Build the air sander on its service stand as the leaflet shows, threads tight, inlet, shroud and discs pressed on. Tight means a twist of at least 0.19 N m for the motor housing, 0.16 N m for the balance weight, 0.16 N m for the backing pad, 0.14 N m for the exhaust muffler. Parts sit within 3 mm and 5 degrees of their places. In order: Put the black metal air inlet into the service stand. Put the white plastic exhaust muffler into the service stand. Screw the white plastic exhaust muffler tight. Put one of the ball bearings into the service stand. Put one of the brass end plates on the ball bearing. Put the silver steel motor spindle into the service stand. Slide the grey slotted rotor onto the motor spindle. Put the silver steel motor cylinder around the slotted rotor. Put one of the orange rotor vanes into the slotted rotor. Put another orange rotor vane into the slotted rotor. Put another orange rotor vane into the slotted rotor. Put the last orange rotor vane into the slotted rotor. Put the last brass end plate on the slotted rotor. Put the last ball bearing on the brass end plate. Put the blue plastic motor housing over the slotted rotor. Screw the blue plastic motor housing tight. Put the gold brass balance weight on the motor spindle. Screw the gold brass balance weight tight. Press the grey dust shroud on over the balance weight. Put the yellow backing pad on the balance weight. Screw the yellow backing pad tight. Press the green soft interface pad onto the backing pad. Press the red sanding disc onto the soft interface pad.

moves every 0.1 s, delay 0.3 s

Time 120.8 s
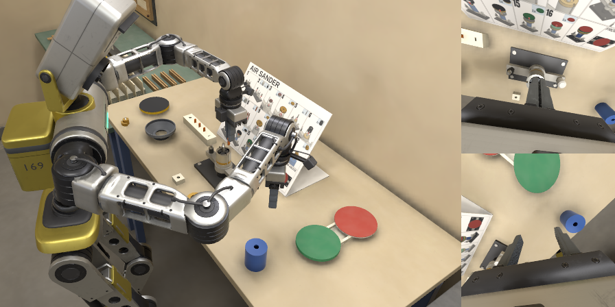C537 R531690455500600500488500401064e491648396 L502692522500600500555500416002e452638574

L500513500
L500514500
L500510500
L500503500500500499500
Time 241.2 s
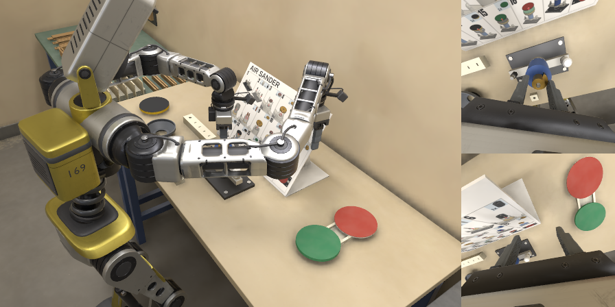C537 R558675499500600500540500409071e530639435 L497691519500600500526500403037e439642561

Re500500501 L500501500500445499500e499499501
L500500500500444500500
L500499500500444500500
L500499500500445500500
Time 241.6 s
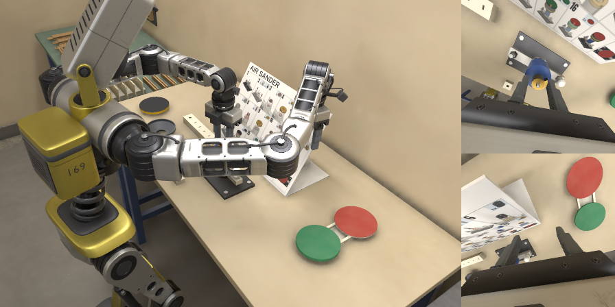C537 R558676499500600500540500409071e530639435 L497692519500600500583500444037e439642561

L500500500500445500500e500498500
Re500503500 L500500500500459500500
L500500500500481500500
hold
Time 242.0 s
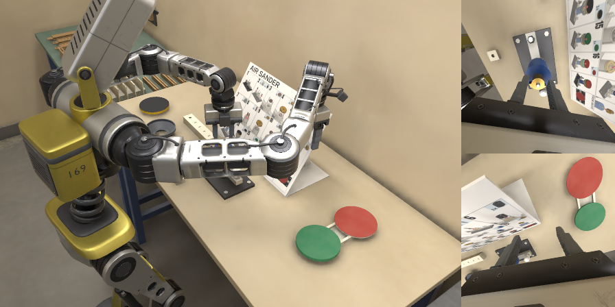C537 R558675499500600500540500409071e530639435 L497692519500600500597500523037e439642561

hold
L500500500500500500463
hold
hold
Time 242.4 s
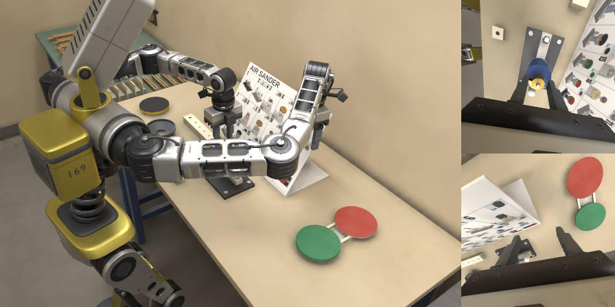C537 R558676499500600500540500409071e530640435 L497692519500600500582500557037e439641561

hold
hold
L500501500500515500500
L500501500500537500500
L500501500500551500500e500499500
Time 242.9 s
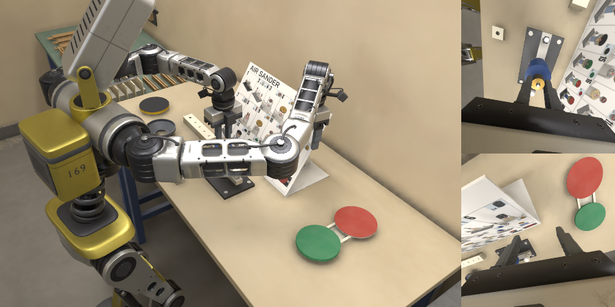C537 R558676499500600500540500409071e530640435 L497692519500600500582500557024e439641561

L500501500500555500500
L500501500500555500500
L500501500500555500500
L500501500500555500500e500499500
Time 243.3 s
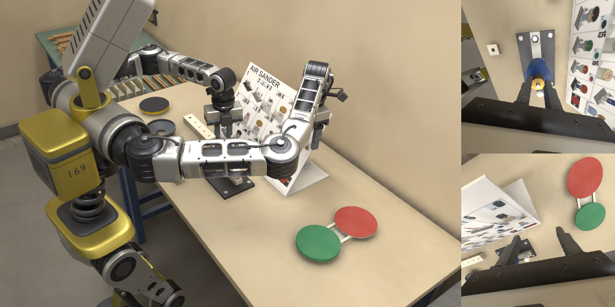C537 R558676499500600500540500409071e530640435 L497692519500600500599500516024e439641561

L500501500500556501500
L500501500500556501500
L500501500500555500500
L500501501500555500500e499498501
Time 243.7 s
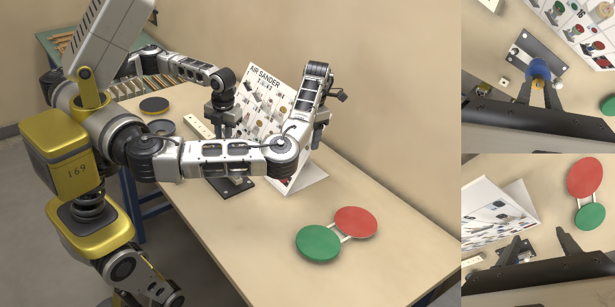C537 R558676499500600500540500409071e530640435 L497692519500600500579500439024e438641561

L500501501500556500500
L500501501500556500500
L500501500501555500500
L500501500501555500500
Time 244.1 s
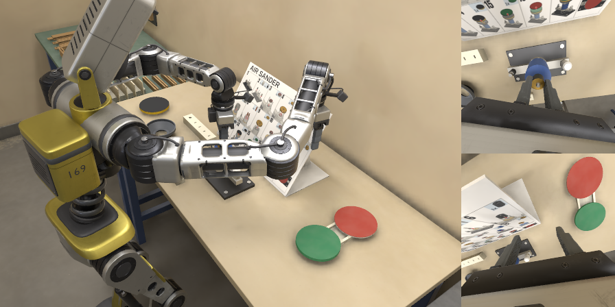C537 R558675499500600500540500409071e530640435 L497692519500600500508500400024e438642561

L500501501501555500500e501497499
L500501501500555500500
L500501501500555500500
L500501501501556500500
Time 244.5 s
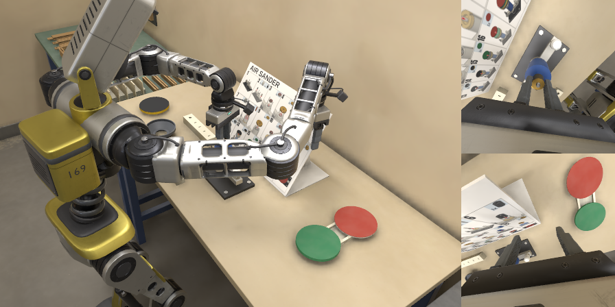C537 R558676499500600500540500409071e530640435 L497692518500600500432500426024e438642561

L500501500501556500500
L500501500501555500500e501498499
L500501501500555500500
L500501501500556500500
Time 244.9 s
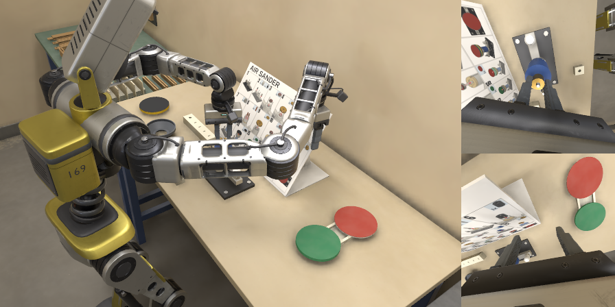C537 R558676499500600500540500409071e530640435 L496692519500600500400500510024e438642561

L500501501500556500500
L500501500501555500500
L500501500501555500500e500498499
L500501500500556500500
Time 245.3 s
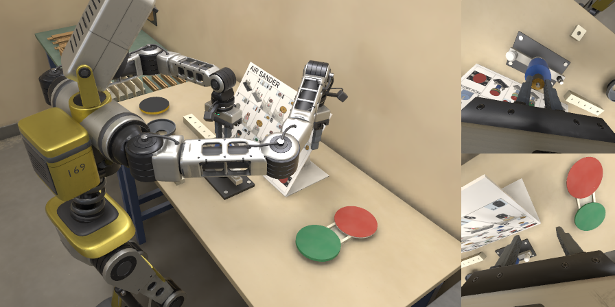C537 R558676499500600500540500409071e530639435 L496692519500600500432500573024e438642561

L500501501500555500500
L500501501500541500500
L500501500500519500500
hold
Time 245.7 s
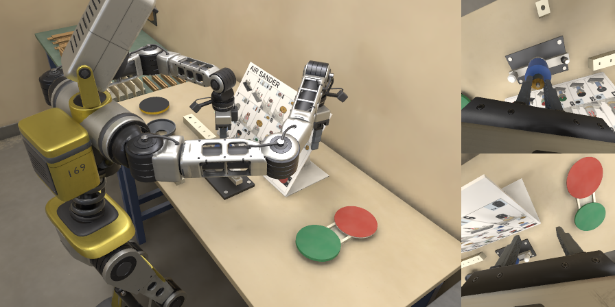C537 R558676499500600500540500409071e530639435 L496692519500600500517500598024e438642561

hold
L500501500500500500513
hold
hold
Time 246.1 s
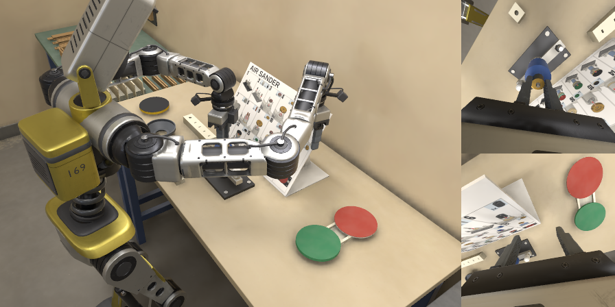C537 R558676499500600500540500409071e530639435 L496692519500600500543500590024e438642561

hold
L500500500500495500500
L500500500500475500500
Re500499500 L500500500500455500500e500497499
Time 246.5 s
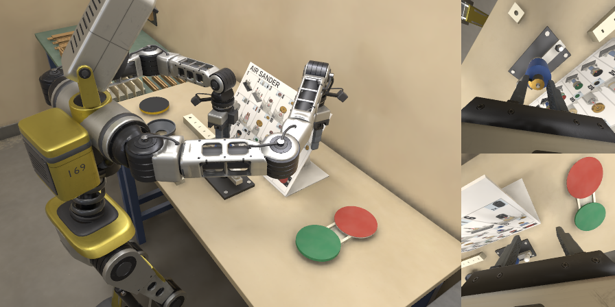C537 R558676499500600500540500409071e530639435 L496692519500600500543500590037e438643561

L500500500500446500500
L501500501500445500500
L501500500500445500500
L500500500500444500500e501498499
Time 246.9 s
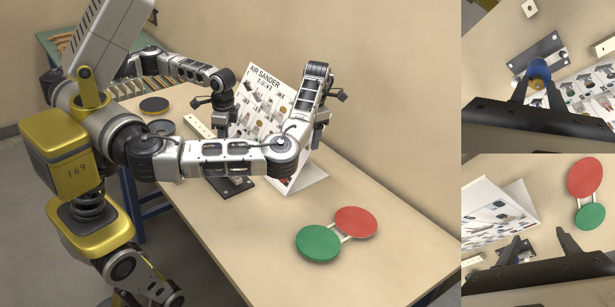C537 R558676499500600500541500409071e530639435 L496692519500600500510500600037e438642561

L500500500500444500500
L500500500500445500500
L500500500500445500500
L500500500500445500500e501498499
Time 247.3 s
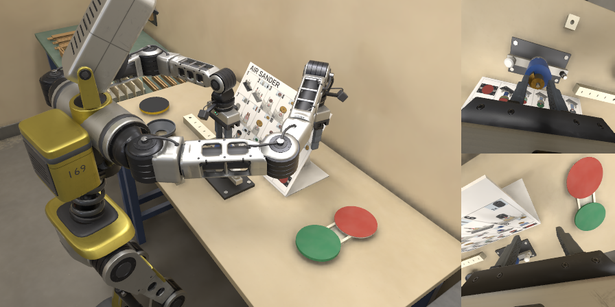C537 R558675499500600500540500409071e530639435 L497692519500600500434500575037e438642561

L500500500500445500500
L500500500500445500500
L499500500500444500500e500499500
L500500500500444500500
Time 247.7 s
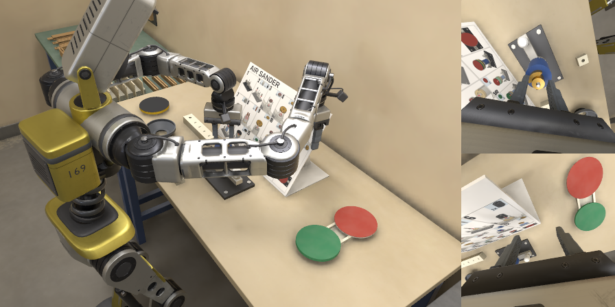C537 R558676499500600500540500409071e530639435 L497692519500600500400500492037e438642561

L500500500500445500500
L500500500500445500500
L500500500500445500500e501498499
L500500500500445500500
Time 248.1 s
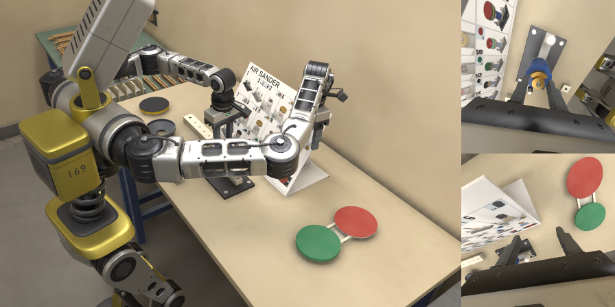C537 R558676499500600500540500409071e530639435 L497692519500600501431500428037e439642561

L500500500500445500500
L500500500500445500500e500499500
Re500502500 L500500500500444500500
L500500500500444499500
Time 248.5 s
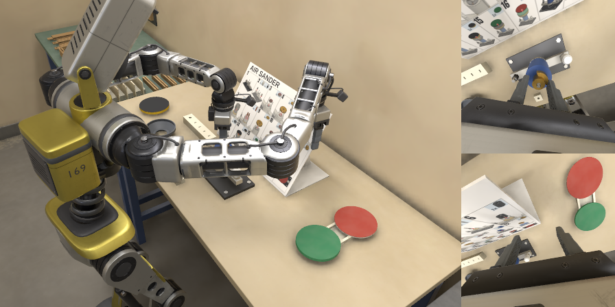C537 R558675499500600500540500409071e530639435 L497692519500600501505501400037e439642561

L500500500500445499500
L500500500500445500500e500498500
L500500500500445500500
L500500500500445500500
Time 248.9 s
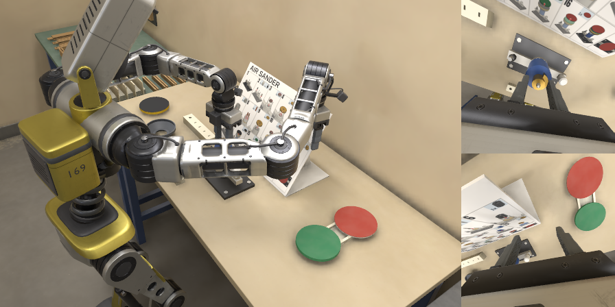C537 R558676499500600500540500409071e530640435 L497692519500600500577500436037e439642561

L500501500500445500500e498499501
L500500500500450499500
L500499500500469500500
hold
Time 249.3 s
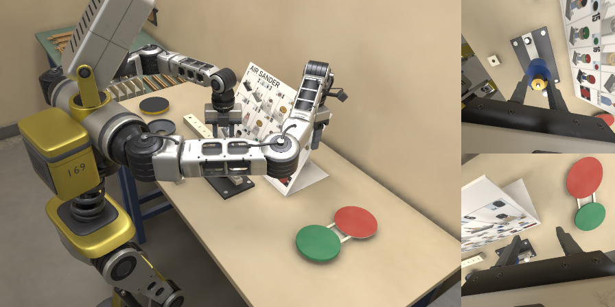C537 R558676499500600500540500409071e530639435 L497692519500600500599500512037e439642561

hold
hold
L500501500500500500463
hold
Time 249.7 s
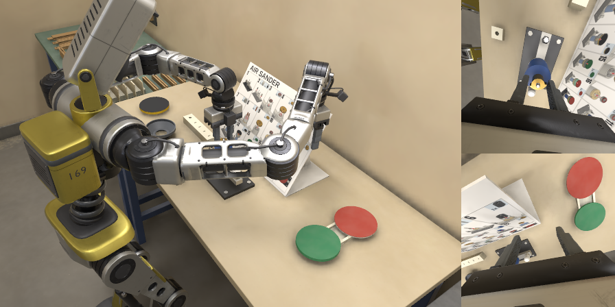C537 R558675499500600500540500409071e530640436 L497692519500600500582500557037e438641561

hold
hold
L500500500500506500500
L500500500500525500500
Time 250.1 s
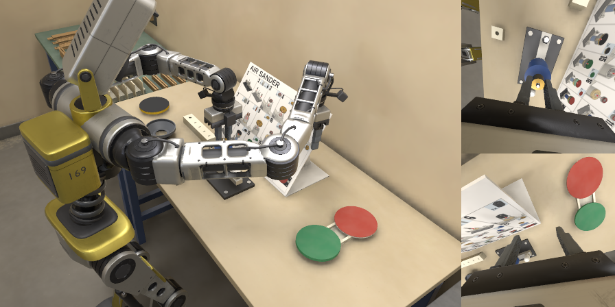C537 R558676499500600500540500409071e530641436 L497692519500600500582500557024e438641561

L500500500500545500500
L500500500500554500500
L500500500500555500500e501499499
L500500500500555500500
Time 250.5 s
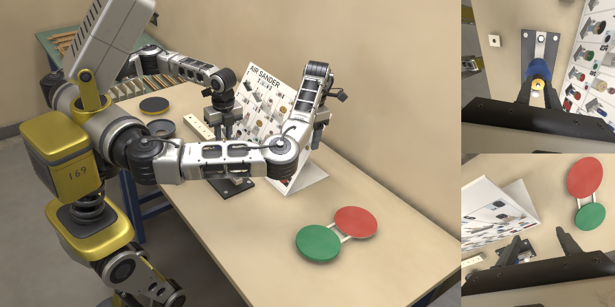C537 R558676499500600500540500409071e530641436 L497692519500600500597500525024e438642561

L500500500500555500500
L500500500500555500500
L500500500500555500500e500500500
L500500500500556500500
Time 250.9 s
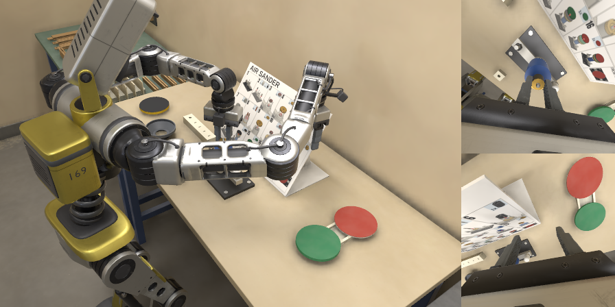C537 R558676499500600500540500409071e530641436 L497692519500600500589500455024e438642561

L499500500500556500500
L500500500501555500500e499497500
L500500500501555500500
L500500501500555500500
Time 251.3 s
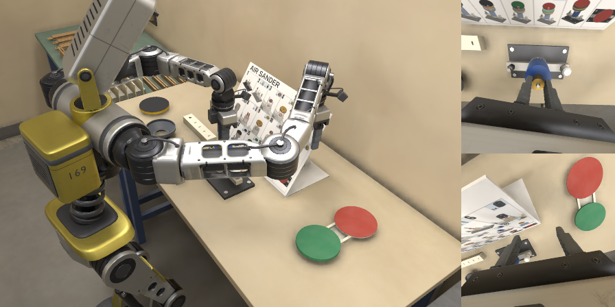C537 R558676499500600500540500409071e530640436 L497692519500600500528500404024e438643561

L500500501500556500500
L500500501500556500500e499499501
L500500500501555500500
L500501500501555500500
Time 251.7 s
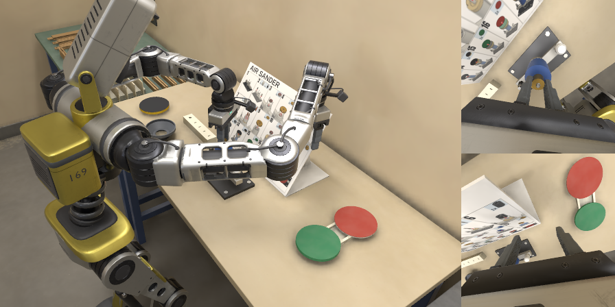C537 R558675499500600500540500409071e530641436 L497692519500600499440500420024e438643561

L500501501501555500500
L500501501500555500500e499498501
L500501501500555500500
L500501501500556500500
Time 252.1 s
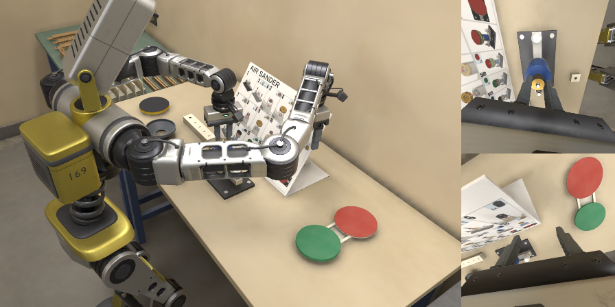C537 R558676499500600500540500409071e530641436 L497692518500600500402500479024e439643561

L500501501500556500500
L500501500500555500500
L500501500500555500500e500499500
L500501500500555500500
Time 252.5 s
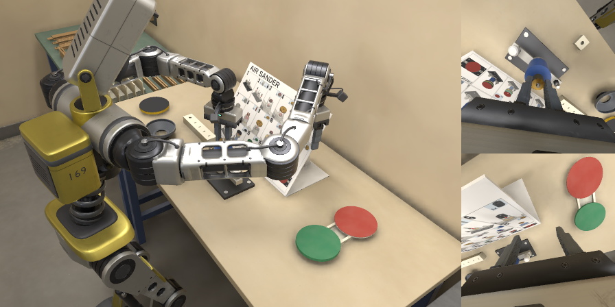C537 R558676499500600500540500409071e530641436 L496692519500600500418500558024e439643561

L500501500500556500500
L500501500500556500500
L500501500500550500500
L500501500500530500500e500497500
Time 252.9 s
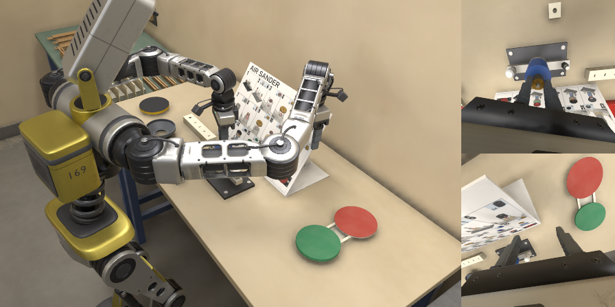C537 R558676499500600500540500409071e530640435 L496692519500600500486500599024e439643561

hold
L500501500500502500500
hold
hold
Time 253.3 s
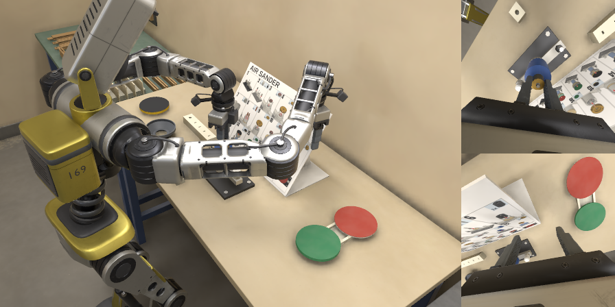C537 R558675499500600500540500409071e530640435 L496692519500600500542500591024e438643561

L500500500500499500513
hold
hold
L500500500
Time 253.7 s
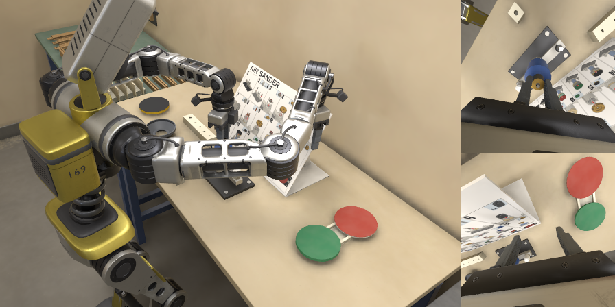C537 R558676499500600500540500409071e530640435 L496692519500600500543500590029e438643561

L500500500500495500500
L500500500500475500500
L500500500500456500500
L500500500500447500500
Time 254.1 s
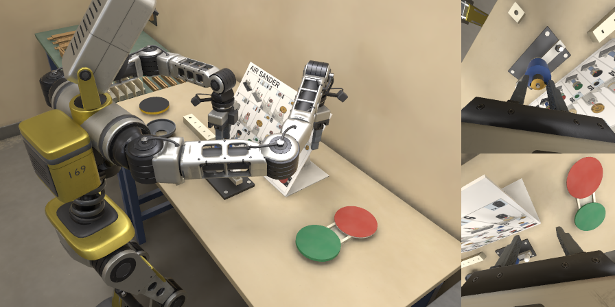C537 R558676499500600500540500409071e530640435 L496692519500600500542500591037e438643561

Re500500500 L500500500500446500500e500498499
L500500500500445500500
L500500500500445500500
L500500500500445500500
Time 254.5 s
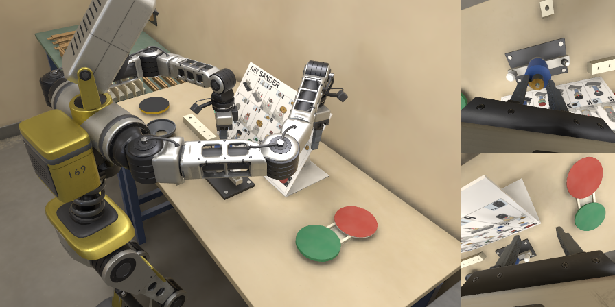C537 R558676499500600500540500409071e530640435 L496692519500600500479500598037e438644561

L500500500500446500500e501499499
L500500500500446500500
L500500500500445500500
L500500500500445500500e501498499
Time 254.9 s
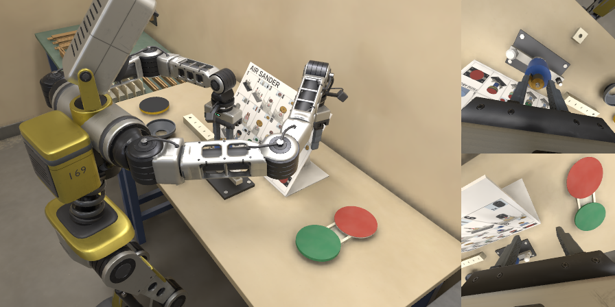C537 R558675499500600500540500409071e530640435 L496692519500600500415500552037e438644561

L500500500500445500500
L500500500500445500500
L500500500500446500500e501499499
L500500500500446500500
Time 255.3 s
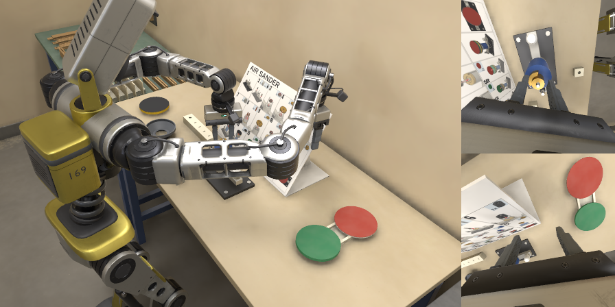C537 R558675499500600500540500409071e530640435 L496692519500600500403500474037e439643561

L500500500500445500500
L500500500500445500500e501498499
L500500500500445500500
L500500500500446500500
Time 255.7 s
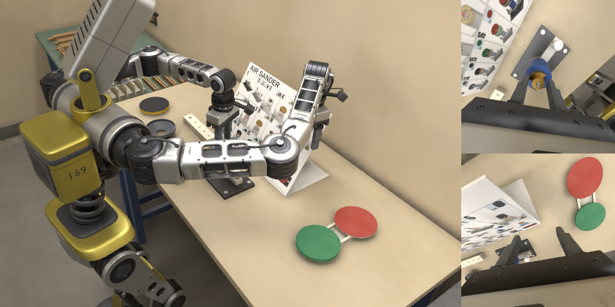C537 R558676499500600500540500409071e530640435 L496692519500600500453500412037e439643561

L500500500500446500500
L500500500500445500500e500498500
L500500500500445499500
L500500500500445499500
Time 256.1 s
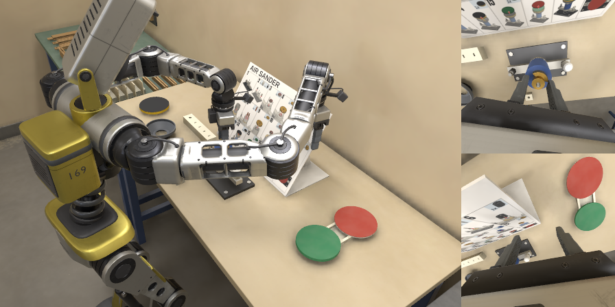C537 R558676499500600500540500409071e530640435 L497692519500600500531500405037e439643561

L500500500500445500500e501499499
L500500500500446500500
L500500500500451500500
L500500500500470500500
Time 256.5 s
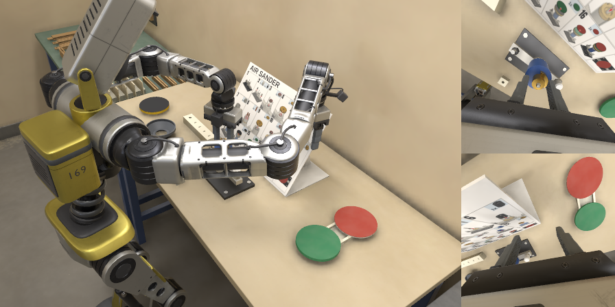C537 R558676499500600500540500409071e530640435 L496692519500600500591500458037e438643561

L500500500500489500500
L500500500
hold
L500500500500501500463
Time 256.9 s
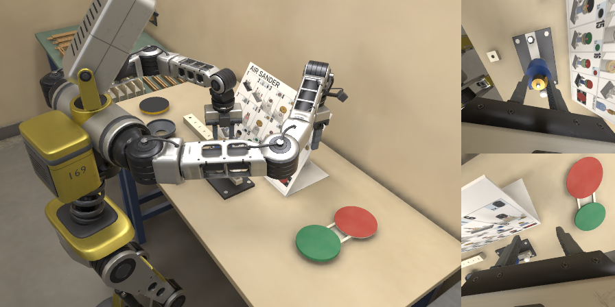C537 R558676499500600500540500409071e530640435 L497692519500600500599500514037e439643561

hold
L500500500
hold
L500500500500504500500
L500500500500522500500
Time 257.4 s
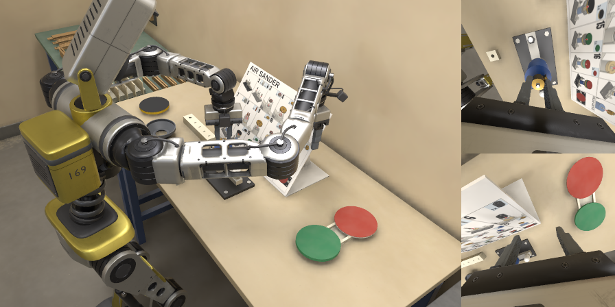C537 R558676499500600500540500409071e530640435 L497692519500600500599500513024e439643561

L500500500500540500500e500498500
L500500500500548500500
L500500500500550500500
L500500500500550500500
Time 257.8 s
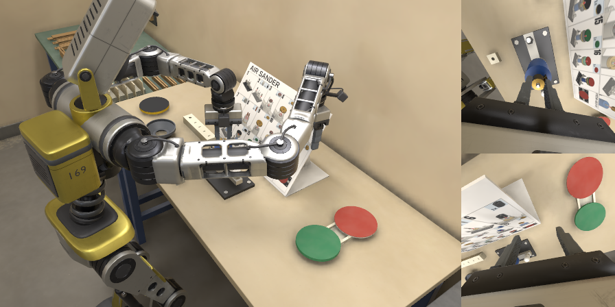C537 R558676499500600500540500409071e530640435 L497692519500600500600500491024e439642561

L500500500500550500500
L500500500500550500500e501498499
L500500500500549500500
L500500500500549501500
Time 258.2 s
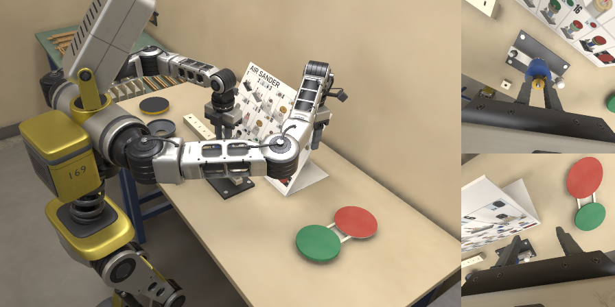C537 R558676499500600500540500409071e530640435 L497692519500600500574500433024e439643561

L500500500500550501500
L499500500500550500500e499499501
L499500500500550500500
L500500501500550501500
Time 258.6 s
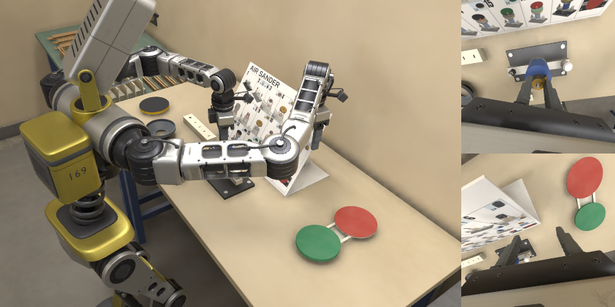C537 R558676499500600500540500409071e530640435 L497692519500600500510500401024e439643561

L500500501500546500500
L500500500500528500500
hold
L500500500500502500500
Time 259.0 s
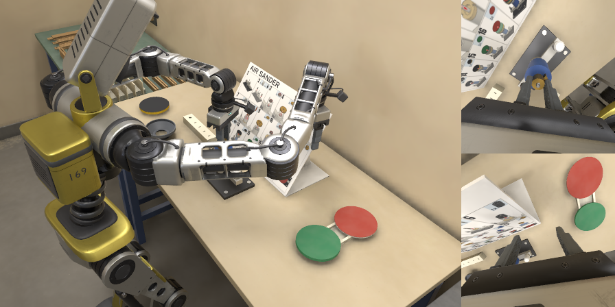C537 R558676499500600500540500409071e530640435 L497692519500600500441500419024e439643561

hold
L500500500500501500513
hold
hold
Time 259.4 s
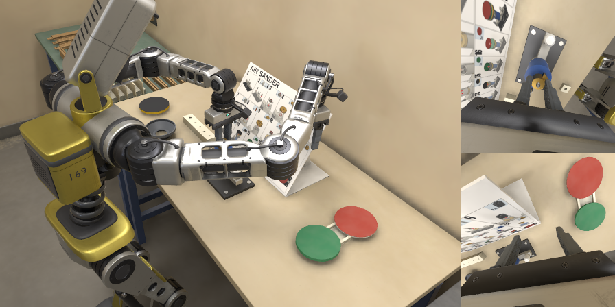C537 R558676499500600500540500409071e530640436 L496692519500600500423500436024e439644561

hold
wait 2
L500500500500479500500e500495500
L500500500500458500500
L500500501500450500500
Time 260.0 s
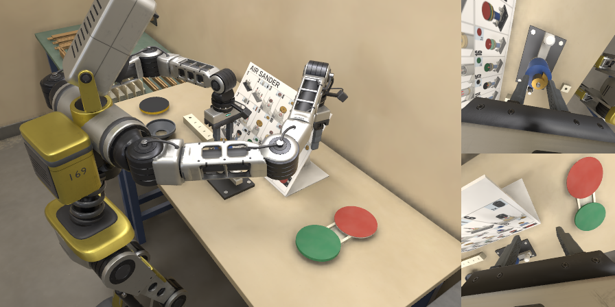C537 R558676499500600500540500409071e530640435 L496692519500600500423500436037e439644561

L500501500500450500500
L500500500500450500500
L500500500500450500500
L500500500500450500500e500497500
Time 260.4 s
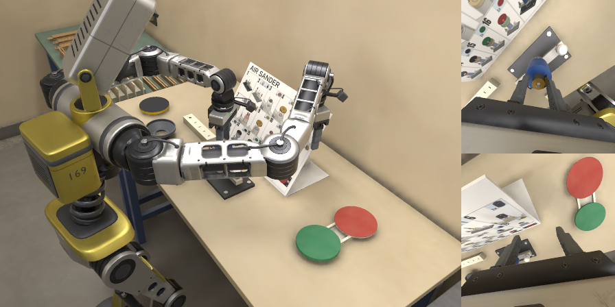C537 R558676499500600500540500409071e530640435 L496692519500600500471500404037e438643561

L500500500500453500500
L500500500500470500500
L500501500500489500500
hold
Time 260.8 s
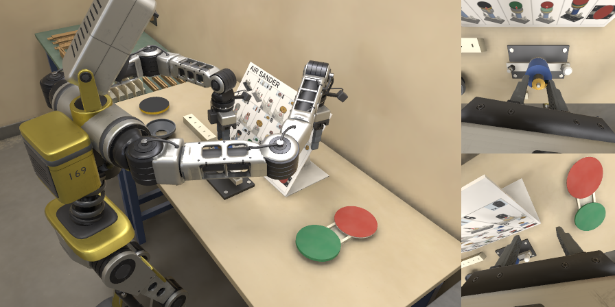C537 R558676499500600500540500409071e530640435 L496692519500600500543500410037e438643561

L500500500
L500500500500500500463
hold
hold
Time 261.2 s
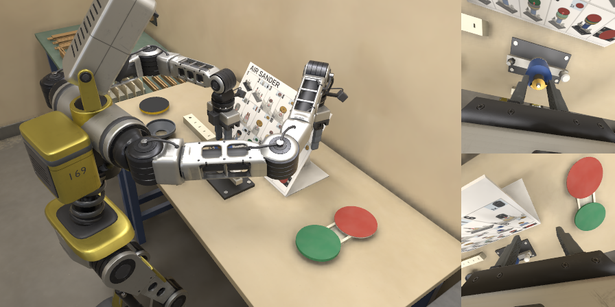C537 R558676499500600500540500409071e530640435 L496692519500600500558500419037e438643561

hold
L500500500500504500500
L500500500500521500500
L500500500500540500500
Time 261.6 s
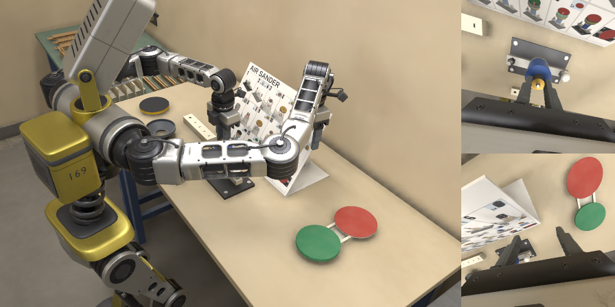C537 R558676499500600500540500409071e530640435 L496692519500600500558500419024e438643561

L500500500500549500500
L500500500500551500500e501498499
L500500500500552500500
L500500500500552500500
